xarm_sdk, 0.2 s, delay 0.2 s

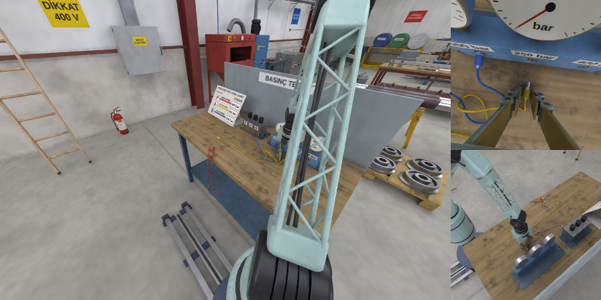R 373 -648 26, 0 -12 -99, -100 -1 0, 25. Base. Camera 46 155 716, 60 -50 -62, -65 -76 0
arm.set_servo_cartesian([373.4, -648.2, 25.7, 179.9, -7.1, -89.7])
arm.set_gripper_position(120)
base.move(0.0, 0.0, 0.0)

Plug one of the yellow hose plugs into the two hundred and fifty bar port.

arm.set_servo_cartesian([372.7, -640.7, 24.7, 179.8, -7.0, -89.7])
